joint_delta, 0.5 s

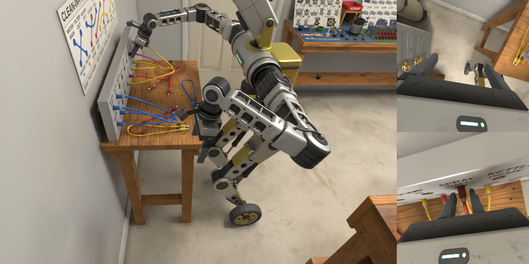R joints 99 65 -101 85 79 -59 29, 578 -416 938, 53 -5 -85, -8 -100 0, 31. L joints 118 90 -94 124 -83 101 -146, 337 380 1012, 20 0 -98, 0 -100 0, 110. Torso joints 353. Base. Camera 442 920 1590, -14 -71 -69, -99 15 4

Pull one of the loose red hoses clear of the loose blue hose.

R540574498602490435547503 L498501498502497496500500 T502 B500500500
